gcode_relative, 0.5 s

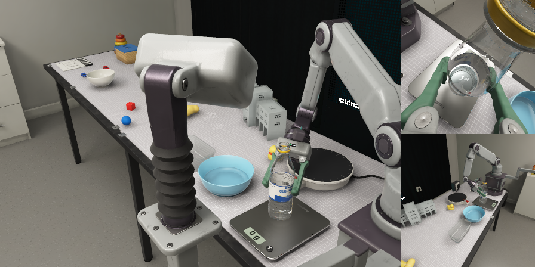R 307 5 872, -33 72 -61, 91 42 1, 60. Camera -232 578 1442, 75 -47 -47, -55 -83 -5

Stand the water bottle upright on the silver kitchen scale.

G91 G1 X-0.3 Y0.1 Z-2.9 A0.0 B0.0 C0.0 S55.3
